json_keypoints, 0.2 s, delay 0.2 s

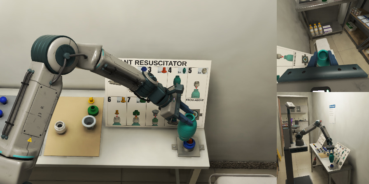R 432 -525 208, -14 -75 -65, -98 19 -1, 34. Camera -250 -292 1188, 63 -4 -77, -2 -100 4
{"arm": {"points": [448.5, -434.5, 285.7, 458.3, -529.7, 208.5, 405.1, -519.4, 208.0]}}

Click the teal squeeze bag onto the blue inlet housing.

{"arm": {"points": [443.3, -461.5, 280.5, 444.9, -555.9, 203.2, 401.7, -545.9, 202.8]}}
